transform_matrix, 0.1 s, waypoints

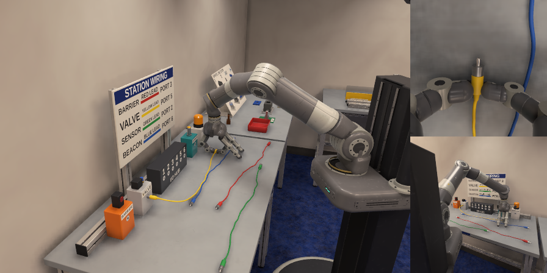R 497 -412 3, -7 -9 -99, -93 37 3, 7, tips 0 -18 156, 30 123 159, 0 13 159, -30 122 159. Base. Camera 694 1021 699, -9 -92 -39, -100 10 1
matrix: -0.368 -0.927 -0.071 0.497 -0.923 0.374 -0.089 -0.412 0.109 0.033 -0.994 0.003; gripper: 0.007; thumb: 0.000 -0.018 0.156; index: 0.030 0.123 0.159; middle: 0.000 0.013 0.159; ring: -0.030 0.122 0.159
base: 0.000 0.000 0.000

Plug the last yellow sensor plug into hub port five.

matrix: -0.354 -0.933 -0.067 0.497 -0.929 0.359 -0.086 -0.411 0.104 0.032 -0.994 0.015; gripper: 0.000; thumb: 0.000 -0.005 0.149; index: 0.030 0.114 0.166; middle: 0.000 -0.009 0.145; ring: -0.030 0.114 0.165
